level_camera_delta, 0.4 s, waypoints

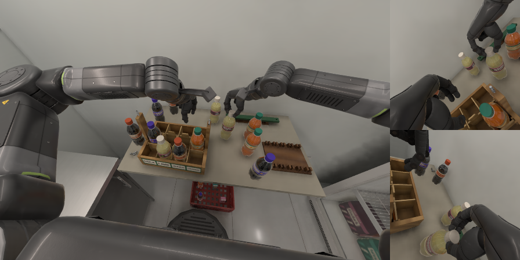R 158 379 416, 0 100 0, -50 0 87, 20, tips 15 28 124, 24 62 125, 7 64 126, -10 43 56, -22 42 51. L -25 339 356, -1 100 1, -31 1 -95, 35, tips 15 -22 124, 24 -71 125, 6 -71 125, -10 -40 66, -21 -39 59. Head 7 50. Camera 1484, 0 77 64, 100 0 0

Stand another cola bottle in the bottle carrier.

R389403486500501500485t501519494i498492497m499490496r500500500l501499501 L390498602499536499499t500500500i500500500m500500500r500500499l500500499
